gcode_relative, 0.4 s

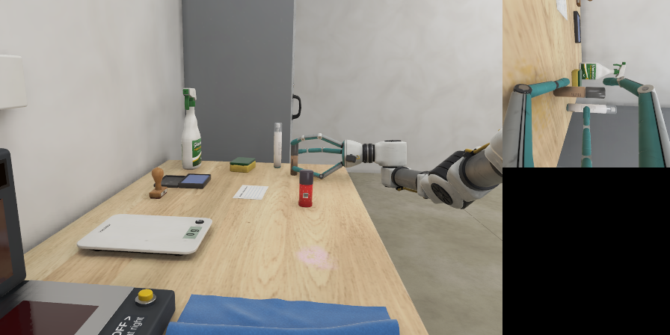R 137 -1016 67, 90 -43 -7, -16 -47 87, 75, tips 0 -45 200, 39 23 200, -35 21 200. Base. Camera 526 181 314, -19 -95 -23, -98 20 1

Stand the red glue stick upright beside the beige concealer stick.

G91 G1 X-13.8 Y6.9 Z0.1 A0.0 B0.0 C0.0 S72.3
M100 (index) -2.0 -1.9 0.0
